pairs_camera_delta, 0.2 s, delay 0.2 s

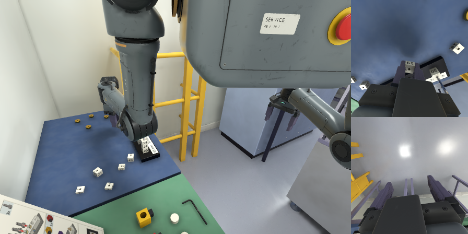R 479 26 794, -3 87 50, 56 43 -71, 94. L -304 32 877, -3 86 50, 23 -49 84, 23. Base. Camera 538, 3 -87 -50

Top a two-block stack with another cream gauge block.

R: position x=+0 y=+0 z=+0 | L: position x=+44 y=-33 z=-37 rotation rx=+0.2 ry=-13.3 rz=-7.5 grip=-23
